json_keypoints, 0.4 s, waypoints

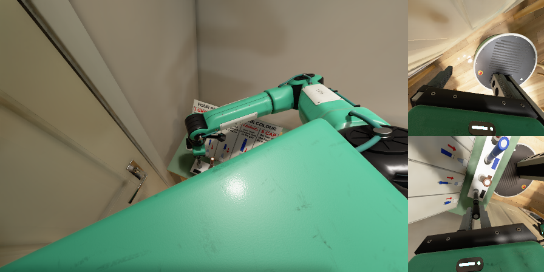R 397 -140 994, 0 0 -100, -95 31 0, 17. L 130 289 706, 0 0 -100, 0 -100 0, 110. Base. Head -26 60. Camera 112 -29 1673, 45 -22 -87, -43 -90 0
{"right": {"points": [397.6, -140.2, 1113.7, 415.0, -146.0, 993.7, 379.7, -134.3, 993.7]}, "left": {"points": [130.0, 289.4, 825.8, 130.3, 224.3, 705.9, 130.3, 354.3, 705.8]}, "base": [0.0, 0.0, 0.000], "head": [-0.450, 1.050]}

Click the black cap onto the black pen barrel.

{"right": {"points": [397.5, -140.7, 1109.8, 406.2, -144.8, 989.7, 387.2, -138.5, 989.8]}, "base": [-0.1, 0.0, 0.000]}
